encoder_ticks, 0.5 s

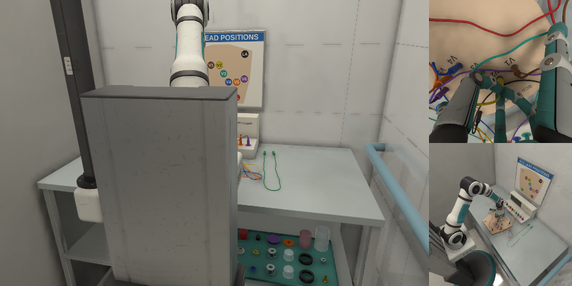R joints -14 37 108 0 34 19, 552 127 66, 0 0 -100, 100 -9 0, 2, tips 0 -8 133, 108 -35 134, 5 7 134, -6 8 134, -109 -36 133. Torso joints 753. Base. Camera -580 -215 570, 91 23 -35, 23 -97 -3
1885,2468,3282,2050,2439,2268,2,0,-8,133,108,-35,134,5,7,134,-6,8,134,-109,-36,133,753,0,0,2048

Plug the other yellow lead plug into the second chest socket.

1885,2488,3276,2050,2426,2269,0,0,9,119,100,-32,140,-4,-6,121,4,-6,120,-98,-32,140,753,0,0,2048
